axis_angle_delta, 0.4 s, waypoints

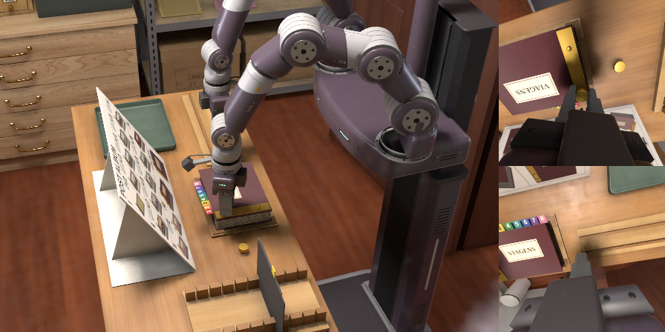R 396 -169 977, 0 0 -100, -6 -100 0, 0. L 450 80 932, -1 0 -100, 47 88 0, 23. Base. Camera 842 1343 2129, -26 -73 -63, -95 32 2

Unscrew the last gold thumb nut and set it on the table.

right position: 0.0 0.0 0.0; gripper: 0.0
left position: 0.0 -0.1 0.0; rotation: 0.02 0.11 -0.99 0.5; gripper: 3.3
base: 0.0 0.0 0.0
